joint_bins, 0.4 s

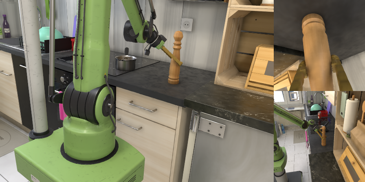R joints -15 7 131 -45 64 66, 690 3 1023, 58 -50 -64, 65 76 -1, 50. Torso joints 172. Camera -431 -527 1312, 76 54 -36, 59 -81 5

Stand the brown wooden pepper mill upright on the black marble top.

128 126 125 128 128 128 108 128
